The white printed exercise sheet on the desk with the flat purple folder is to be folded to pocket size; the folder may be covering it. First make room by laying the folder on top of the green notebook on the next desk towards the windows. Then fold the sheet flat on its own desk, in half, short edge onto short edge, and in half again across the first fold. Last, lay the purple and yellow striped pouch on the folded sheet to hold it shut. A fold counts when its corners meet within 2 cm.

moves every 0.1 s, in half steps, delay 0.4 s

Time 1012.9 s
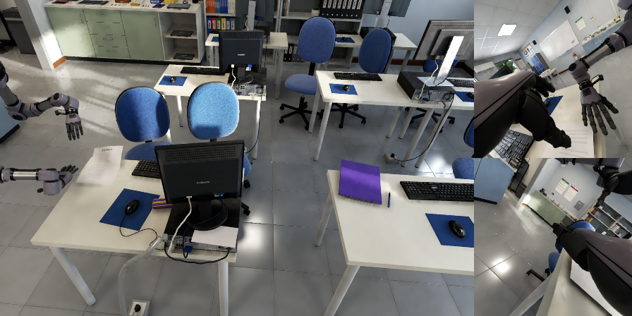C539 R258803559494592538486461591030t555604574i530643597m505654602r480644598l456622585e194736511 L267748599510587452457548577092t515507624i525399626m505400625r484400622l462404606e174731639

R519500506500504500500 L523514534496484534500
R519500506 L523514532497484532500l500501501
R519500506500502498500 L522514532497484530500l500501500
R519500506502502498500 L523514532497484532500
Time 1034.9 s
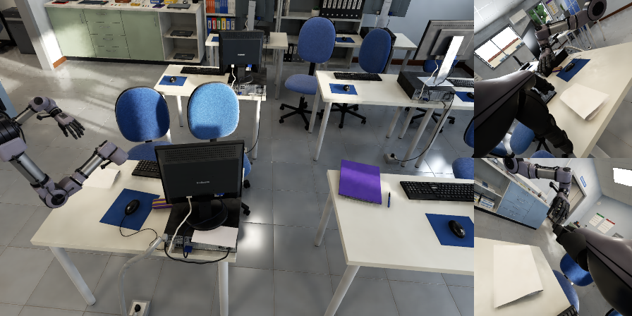C539 R326763560474592528437462568030t555604574i530643597m505654602r480645597l456622585e306737475 L261750605523596487415527546096t515512623i526396625m505394625r484394622l460398603e176730567

B509467548
B507473540
B505478532
B504484524
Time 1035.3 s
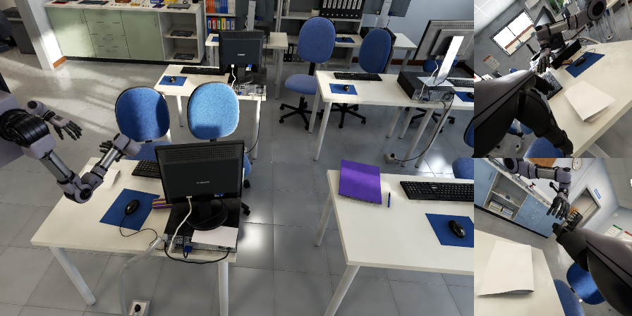C539 R332763571468592521423462551030t555604574i530643597m505654602r480645597l456622585e329737482 L259750599526596493407526525096t515512623i526396625m505394625r484394622l460398603e183730546

B502490514
hold
hold
hold
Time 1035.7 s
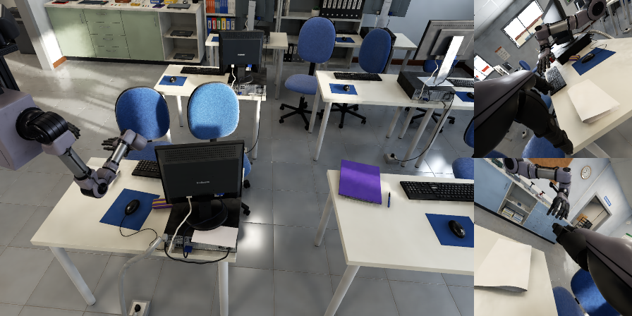C539 R334762578465592517417462541030t555604574i530643597m505654602r480645597l456622585e343737489 L258750596526596496404526513096t515512623i526396625m505394625r484394622l460398603e190730534

hold
hold
hold
hold
